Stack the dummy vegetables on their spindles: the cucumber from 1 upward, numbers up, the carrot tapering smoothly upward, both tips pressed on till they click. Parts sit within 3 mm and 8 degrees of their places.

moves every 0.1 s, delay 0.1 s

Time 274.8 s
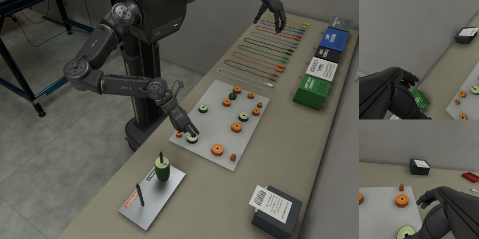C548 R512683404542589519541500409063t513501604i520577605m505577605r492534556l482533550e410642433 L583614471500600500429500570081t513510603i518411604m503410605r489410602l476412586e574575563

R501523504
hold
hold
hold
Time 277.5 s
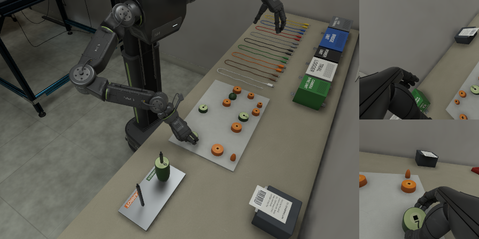C548 R513698405542588521545500411041t513511604i521565605m505565605r492534551l482533546e411647434 L583614471500600500429500570081t513510603i518411604m503410605r489410602l476412586e574575563

R496448495500502500500r499500498l500501498
R492440489500504500500
R486437480500505501500r500501498
R481438472500506500500
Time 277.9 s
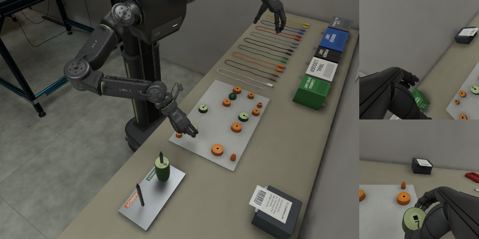C548 R512682402543588519542500409041t513511604i520565605m505565605r491534549l482534543e409641433 L583614471500600500429500570081t513510603i518411604m503410605r489410602l476412586e574575563

R477442465500507500500
R474446459500507500500
R471452454500507500500r499501499l500501499
R468459450500507500500
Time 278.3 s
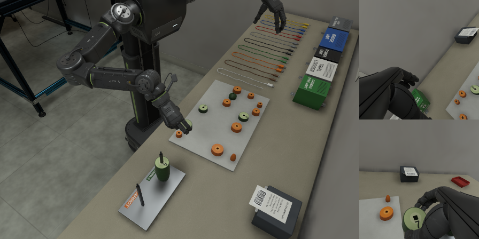C548 R504664391544588516535500406041t513511604i520565605m505565605r492535548l482534543e406634432 L583614471500600500429500570081t513510603i518411604m503410605r489410602l476412586e574575563

R466468446500508500500
R465475444500507500500
R466485446499506500500
R468492451499505500500
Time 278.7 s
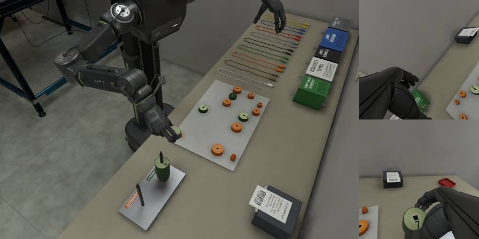C548 R494654373545588514528501404041t513511604i520565605m505565605r491536547l482535542e406631432 L583614471500600500429500570081t513510603i518411604m503410605r489410602l476412586e574575563

R475500463499504500500
R483505474
R491506486
hold
